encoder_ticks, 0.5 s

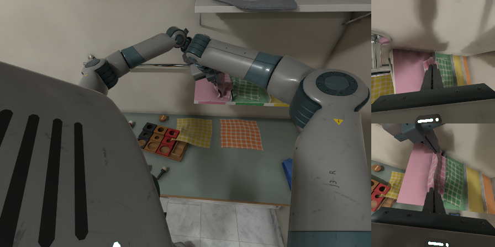R joints 106 -8 -92 75 67 -83 48, 721 195 431, 64 4 -77, 47 -81 35, 3. L joints 91 46 -77 75 89 -51 69, 874 290 427, 67 -40 -63, 34 -58 74, 2. Torso joints 756. Base. Camera 110 -83 834, 57 43 -71, 58 -82 -3
3253,1956,997,2899,2806,1106,2600,3,3079,2567,1168,2901,3061,1463,2828,2,756,0,0,2048

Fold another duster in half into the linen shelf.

3250,1926,973,2895,2796,1104,2623,2,3094,2567,1147,2897,3048,1408,2817,2,755,0,0,2048
